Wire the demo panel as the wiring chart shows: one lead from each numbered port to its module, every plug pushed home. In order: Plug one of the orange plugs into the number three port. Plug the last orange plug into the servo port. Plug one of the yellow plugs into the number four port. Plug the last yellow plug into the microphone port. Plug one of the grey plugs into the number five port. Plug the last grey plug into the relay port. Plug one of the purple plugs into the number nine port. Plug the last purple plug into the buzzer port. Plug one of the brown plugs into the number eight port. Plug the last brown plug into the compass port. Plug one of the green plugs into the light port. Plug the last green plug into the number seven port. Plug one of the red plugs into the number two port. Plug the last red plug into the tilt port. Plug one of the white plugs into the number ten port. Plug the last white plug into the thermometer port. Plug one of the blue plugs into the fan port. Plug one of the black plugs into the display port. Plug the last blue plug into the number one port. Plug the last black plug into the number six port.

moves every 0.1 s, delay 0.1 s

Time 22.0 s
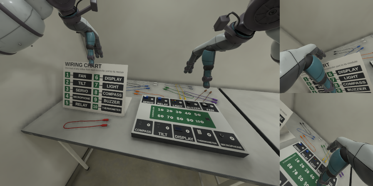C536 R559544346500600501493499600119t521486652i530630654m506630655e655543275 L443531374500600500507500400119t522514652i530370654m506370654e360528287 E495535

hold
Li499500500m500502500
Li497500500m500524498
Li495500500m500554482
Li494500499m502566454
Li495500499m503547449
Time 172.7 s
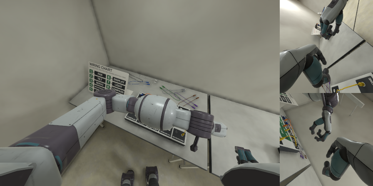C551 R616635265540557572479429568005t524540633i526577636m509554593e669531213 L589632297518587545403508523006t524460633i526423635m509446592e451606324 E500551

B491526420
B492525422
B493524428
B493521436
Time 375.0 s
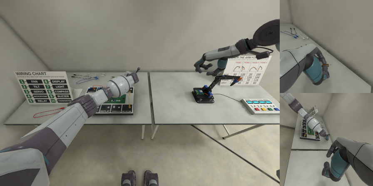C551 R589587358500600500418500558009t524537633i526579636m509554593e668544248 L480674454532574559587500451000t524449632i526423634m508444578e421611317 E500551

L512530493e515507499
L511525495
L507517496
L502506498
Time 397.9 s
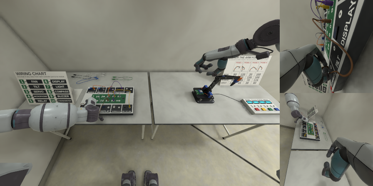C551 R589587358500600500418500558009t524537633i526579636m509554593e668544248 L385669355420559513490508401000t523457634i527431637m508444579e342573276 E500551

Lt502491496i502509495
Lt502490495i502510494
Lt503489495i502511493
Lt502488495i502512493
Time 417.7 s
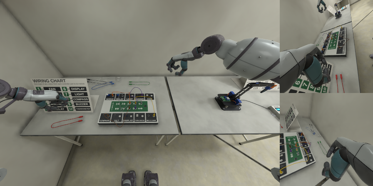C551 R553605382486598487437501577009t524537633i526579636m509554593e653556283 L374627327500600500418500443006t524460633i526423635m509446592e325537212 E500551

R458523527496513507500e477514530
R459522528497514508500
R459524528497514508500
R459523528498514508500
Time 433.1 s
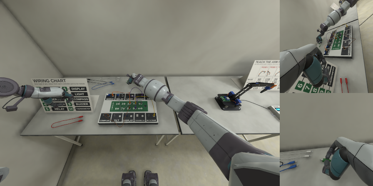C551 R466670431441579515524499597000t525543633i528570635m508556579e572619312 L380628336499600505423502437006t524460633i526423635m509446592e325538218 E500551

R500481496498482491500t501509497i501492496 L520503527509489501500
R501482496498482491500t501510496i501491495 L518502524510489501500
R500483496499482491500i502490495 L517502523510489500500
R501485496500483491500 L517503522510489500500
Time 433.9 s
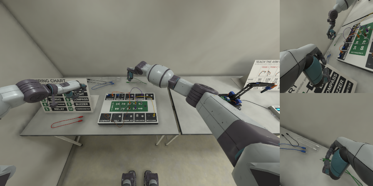C551 R468657426463592491477500597000t525544633i528569636m508556579e578596325 L394630356492596527446519418006t524460633i526423635m509446592e325543231 E500551

R501491491503483492500 L517503518510490499500
R501491491504483492500 L518503518510490498500
R502493490504483492500t502508497i502492495 L518503517510490498500
R502494490504483492500 L519503516510489498500
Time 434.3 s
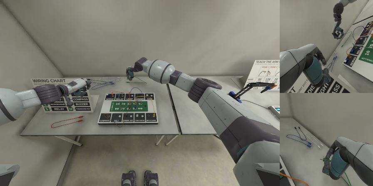C551 R469654423477597488454500589000t525544633i527569635m508556579e579590328 L401630365490592538459531414006t524460633i526423635m509446592e326547239 E500551

R502495489505484493500i502491494e504488504 L520502515511489498500
R502495489505483493500t502510496i502490494 L522503513511490497500
R502495490506483494500t501509496i501491495 L523503511511491497500e509518529
R502497489506484494500 L524505507510491497500
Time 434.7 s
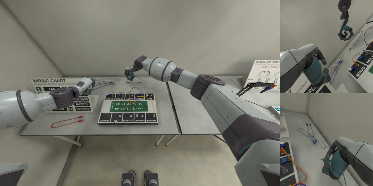C551 R470652419490599492435500576000t525544633i528569635m508556579e581586330 L409631371487586549473545415006t524460633i526423635m509446592e328554250 E500551

R503499488506484494500t501506497i501493496 L526504504510490497500
R502496489507483495500t501504498i501495497 L527504500510490496500
R502497489508483496500 L528504496510491496500
R502498488508484496500 L528505491510491496500
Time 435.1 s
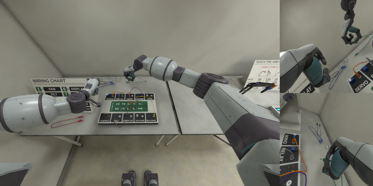C551 R472650414500600501419499558000t525544633i527569635m508556579e584584330 L420632373485580559488557419006t524460633i526423635m509446592e333563261 E500551

R503498488508484496500 L529505488511491496500
R503498488508484497500e511495498 L529505486511492496500e520532523
R502500488508484498500e511496497 L530506484510492496500e522533523
R503499489509484498500 L532506481510492495500e525537522
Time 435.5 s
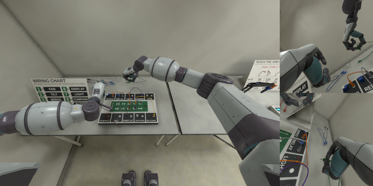C551 R473650410504599514407498538000t526544633i527569635m508556579e588583329 L431633369483572568501569428006t524460633i526423635m509446592e339575270 E500551

R503501488509484499500 L536507477510492495500e529543521
R503500487509483500500 L535507477508493496500e529540519
R504499487509484500500 L533505479506495498500e527534516
R503499487510484500500 L523504485
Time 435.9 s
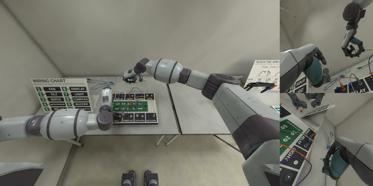C551 R474649405501596527401497515000t526544633i527569635m508556579e594583327 L444635361481564575514577438006t524460633i526423635m509446592e350590277 E500551

R503502487510484501500 L512503492501499500500
R503501487510484502500 L503502498
R503500487509484502500
R504502486509484503500t501505498i501494497 L500501499
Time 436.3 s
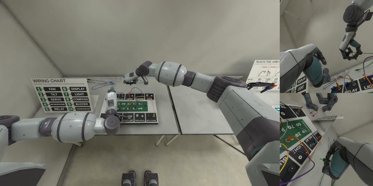C551 R475649401492591541401495491000t526544633i527569635m508556579e600584323 L451636357480562576516579441006t524460633i526423635m509446592e355596280 E500551

R504502486509484504500t501507497i501493496
R505504486510484504500t501508497i502492495e515509488
R505504486510484505500i502491495
R505505486509484505500t501510496i502490494
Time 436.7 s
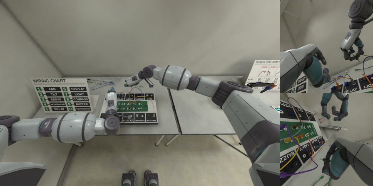C551 R476650395477584549406493468000t526544633i527569635m508556579e606588318 L451636357480562576516579440006t524460633i526423635m509446592e355596280 E500551

R505507486509484506500
R504510486509484506500
R505515488508484506500
R503519491508485507500
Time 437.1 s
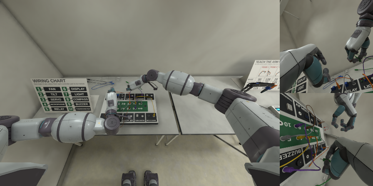C551 R477652389460575553416492447000t525544634i527569635m508556579e610595311 L451636357480562576516579440006t524460633i526423635m509446592e355596280 E500551

R502524495508486507500e492528485
R501527496505490506500t500511495i502490495e490523489
R501526499503495503500t500509496i502492496
R500520499t499506497i501494497
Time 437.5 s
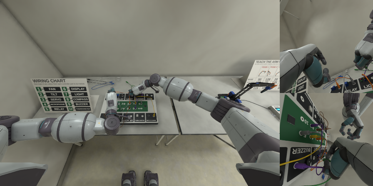C551 R478660386443565550428491431000t525544634i527569635m508556579e608606305 L451636357480562576516579440006t524460633i526423635m509446592e355596280 E500551

R499511500i501495498
R500502501
hold
Ri501494497
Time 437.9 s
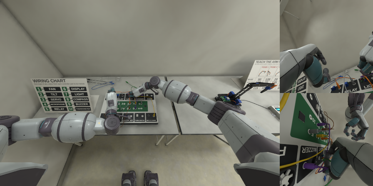C551 R477665387442564550429491430000t524544633i528570636m508556579e606609304 L451636357480562576516579440006t524460633i526423635m509446592e355596280 E500551

R500501500
hold
hold
hold
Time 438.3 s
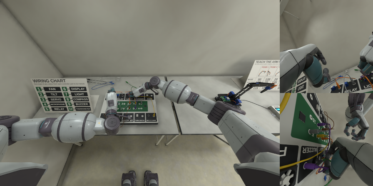C551 R477666386442564550429491430000t524544633i528570636m508556579e606610304 L451636357480562576516579440006t524460633i526423635m509446592e355596280 E500551

hold
hold
R500498500
R500497501
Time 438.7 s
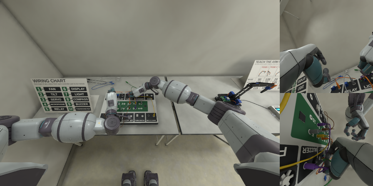C551 R477666386442564550429491430000t524544633i528569636m508556579e606610304 L451636357480562576516579440006t524460633i526423635m509446592e355596280 E500551

hold
hold
hold
R498500499498499501500
R496499499496498503500
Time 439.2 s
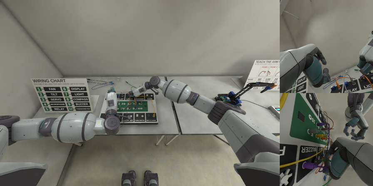C551 R477665387442564550429491430000t524544633i528570636m508556579e606609304 L451636357480562576516579440006t524460633i526423635m509446592e355596280 E500551

R496501499
R498503500
R500505500
R501504499
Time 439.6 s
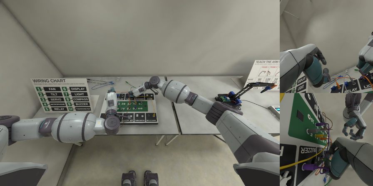C551 R476666386440565547431487429000t524544633i528570636m508556579e604611304 L451636357480562576516579440006t524460633i526423635m509446592e355596280 E500551

R502503497
R503502497
R503502497
R502502498
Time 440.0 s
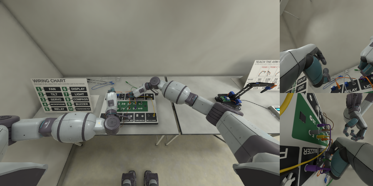C551 R477667386440565547431487429000t524544633i528570636m508556579e604611303 L451636357480562576516579440006t524460633i526423635m509446592e355596280 E500551

R502502499t501507497i501493496
Rt502508497i501492496
Rt502509496i501491495
Rt502510495i502489494
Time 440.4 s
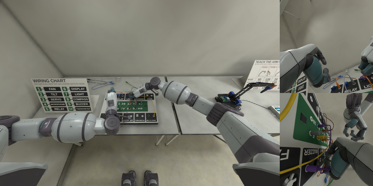C551 R477667385440565547431487429000t523544633i527570636m508556579e605611303 L451636357480562576516579440006t524460633i526423635m509446592e355597280 E500551

Rt502511495
hold
hold
R500503500i502488494
R500504500
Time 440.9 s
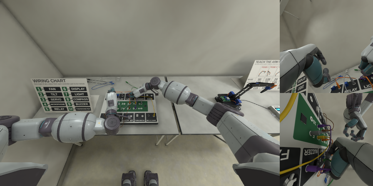C551 R477667385440565547431487429000t523544633i527570636m508556579e605611303 L451636357480562576516579440006t524460633i526423635m509446592e355597280 E500551

hold
R501504499
hold
hold
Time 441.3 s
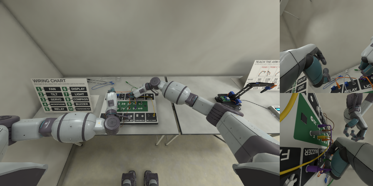C551 R477667385440565547431487429000t522545633i527570637m508556579e605612303 L451636357480562576516579440006t524460633i526423635m509446592e355597280 E500551

hold
hold
hold
R501501500
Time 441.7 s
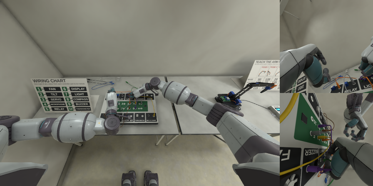C551 R477667385440565547431487429000t522545633i527570637m508556579e605612303 L451636357480562576516579440006t524460633i526423635m509446592e355597280 E500551

R501496500
R500491500e504493503
R500491500
R500494500t502509496i502491495
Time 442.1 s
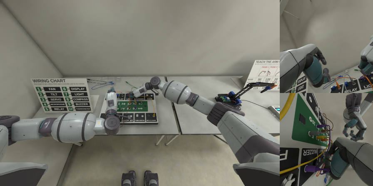C551 R477665385440565547431487429000t523545633i527569637m508556579e605611303 L451636357480562576516579440006t524460633i526423635m509446592e355596280 E500551

Rt502506497i501493496 L500501500
hold
hold
hold
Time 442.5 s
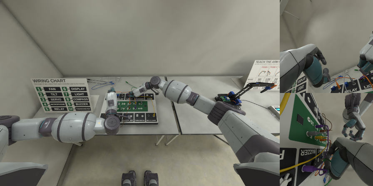C551 R477665385440565547431487429000t523544634i527569637m508556579e606610304 L451636357480562576516579440006t524460633i526423635m509446592e355596280 E500551

hold
hold
hold
hold
R498502501501500499500
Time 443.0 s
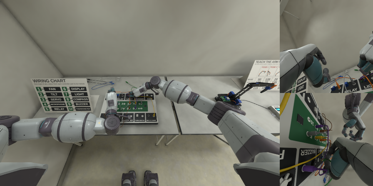C551 R477665385440565547431487429000t523544633i527569637m508556579e606610304 L451636357480562576516579440006t524460633i526423635m509446592e355596280 E500551

R497505501502500498500
R497505501
R499505500
R500504500
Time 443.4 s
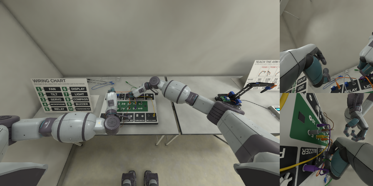C551 R477666386441565548431489429000t523544633i527569637m508556579e605610304 L451636357480562576516579440006t524460633i526423635m509446592e355596280 E500551

R500505499
R501503498
R502503498
R502503498
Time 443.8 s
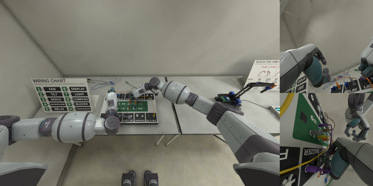C551 R477667385441565548431489429000t523544633i527569637m508556579e605611304 L451636357480562576516579440006t524460633i526423635m509446592e355597280 E500551

Rt502508497i502492496
R501502499i502491495
Rt502510496i502490494
Rt502511495i502489493
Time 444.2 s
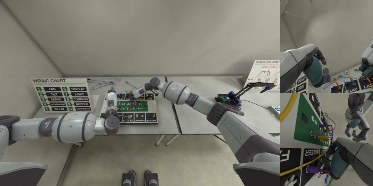C551 R477668385441565548431489429000t523545633i527569637m508556579e605611303 L451636357480562576516579440006t524460633i526423635m509446592e355597280 E500551

Ri502488493
Rt503512495
hold
Rt503514493i503486491
R501503499t504519490i504481488
R501505499
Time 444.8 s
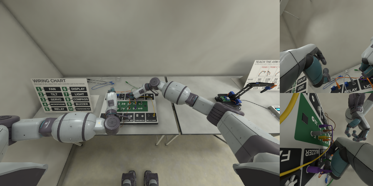C551 R477668385441565548431489429000t523545634i527570637m508556579e605611303 L451636357480562576516579440006t524460633i526423635m509446592e355597280 E500551

R501507499t504520489i504480487
R501508500
R500509500
R500511500
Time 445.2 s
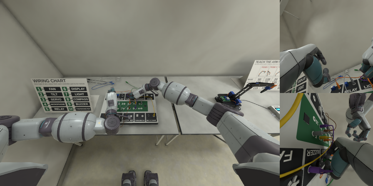C551 R477669385441565548431489429000t522545633i528570637m508556579e605612303 L451636357480562576516579440006t524460633i526423635m509446592e355597280 E500551

R500511500
R500512499
R500512499
R500512499
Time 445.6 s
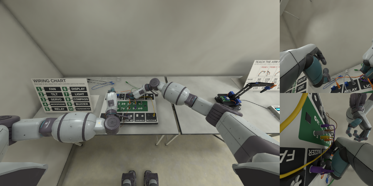C551 R477670385441565548431490429000t520546632i528570637m508556579e604612303 L451636357480562576516579440006t524460633i526423635m509446592e355597281 E500551

R500511500
hold
R501507499
R501504499
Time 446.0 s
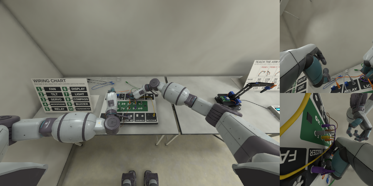C551 R477671385441565548431490429000t519546632i528570637m508556579e604613303 L451636357480562576516579440006t524460633i526423635m509446592e355597281 E500551

R501503499
hold
hold
hold
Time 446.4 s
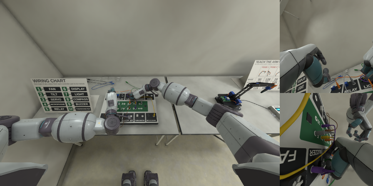C551 R477670385441565548431490429000t519546633i528570638m508556579e604612302 L451636357480562576516579440006t524460633i526423635m509446592e355597280 E500551

hold
hold
R500502499t507516492i503482488m500500501e502497502
R500500500t506508496i501491493m500499506e501497502
Rt505498500i500503497m500499511
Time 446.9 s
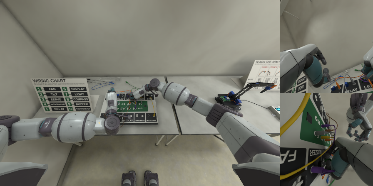C551 R477670385441565548431490429000t519546633i528570637m508556579e605612303 L451636357480562576516579440006t524460633i526423635m509446592e355596280 E500551

R500500500t504494500i499507498m500501509
R499498500500500500500t503494501i499507499m500500508
R499495501501500499500t502494501i499506500m500500503
R499492502i499504500m500500502
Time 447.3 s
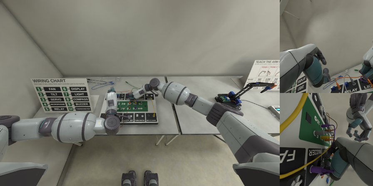C551 R477670385441565548431490429004t524541633i526576635m508555590e605611303 L451636357480562576516579440006t524460633i526423635m509446592e355596280 E500551

R499492501501500499500t501497500m500500501
R499492501501500499500t499500500i500501500
R499493501t499502500i500498500
R499496501501500500500
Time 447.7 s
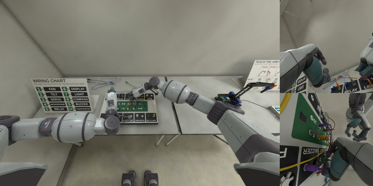C551 R477666386442565549430492429009t525537633i526579635m509555592e605609304 L451636357480562576516579440006t524460633i526423635m509446592e355596280 E500551

hold
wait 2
Rt500502500i501497500
Rt500504500i501495500
hold
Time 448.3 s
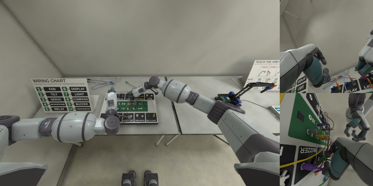C551 R476665386442565550430493429005t524540634i526577635m509555592e605609305 L451636357480562576516579440006t524460633i526423635m509446592e355596280 E500551

Rt500504499i500495500
Ri500495500
Rt500503500
Rt500499500i500500499
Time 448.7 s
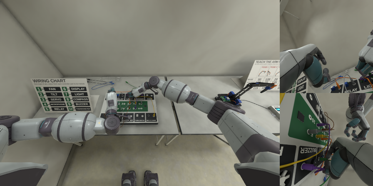C551 R476665386442565550430493429000t524545633i527571635m509555592e605609305 L451636357480562576516579440006t524460633i526423635m509446592e355596280 E500551

Rt500502498i500498498m500500499
Rt501503498i501496498m500500498
Rm500500497
hold
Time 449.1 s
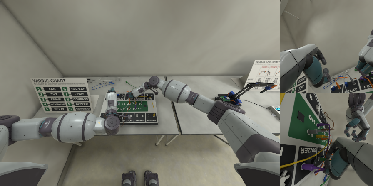C551 R476665386442565550430493429000t524545632i527570635m509555592e605609305 L451636357480562576516579440006t524460633i526423635m509446592e355596280 E500551

Rt500504499m500500498
R501503500t500505498i500496498m500500498
R501505500i501495498m500500496
R500506500t501506498i501494498m500500496
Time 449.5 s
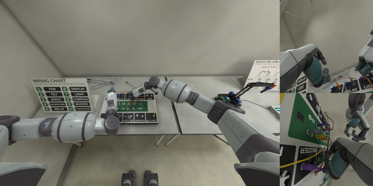C551 R477665386442565550430493429000t524545633i527569635m509555589e605609305 L451636357480562576516579440006t524460633i526423635m509446592e355596280 E500551

R500507500t502506497m500500496
R500509500t502507497i501493497
R500510500
R500510500t503508497
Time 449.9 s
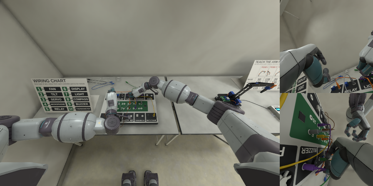C551 R477666386442565550430493429000t523545633i527569635m509555584e605610305 L451636357480562576516579440006t524460633i526423635m509446592e355597281 E500551

R500508501t502508496i501491496
R500508501t503509496i502491496
R500509501
R500510501t503510496i502490495
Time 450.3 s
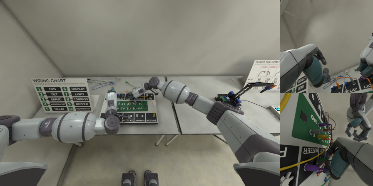C551 R477667386442565550430493429000t523545633i527569635m509555584e605610305 L451636357480562576516579440006t524460633i526423635m509446592e355597281 E500551

hold
R500508501t503511495i502489494
R500506501
R500504501t503512495i502488494m500500499e501499501
hold
